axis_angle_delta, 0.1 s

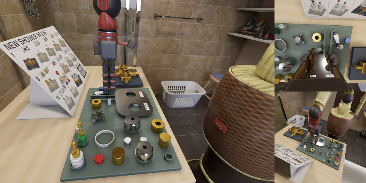R 614 -184 101, 1 0 -100, 0 -100 0, 32. Camera 631 310 372, -23 -83 -51, -97 22 8

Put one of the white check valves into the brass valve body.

position: 0.1 0.1 -1.2; gripper: 3.5
